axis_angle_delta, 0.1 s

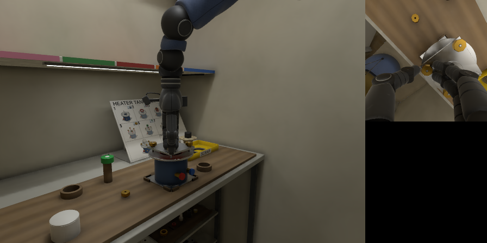R 831 -152 156, 0 0 -100, 73 -68 0, 27, tips 0 -25 177, 15 24 178, -15 25 178. Base. Camera 369 310 344, 66 -73 -17, -74 -67 1

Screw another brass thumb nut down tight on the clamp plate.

position: 0.0 0.0 0.0; rotation: 0.32 0.42 -0.85 0.1; gripper: 2.3; thumb: 0.0 0.3 0.0; index: 0.0 -0.3 0.0; middle: 0.0 -0.4 0.0
base: 0.0 0.0 0.0
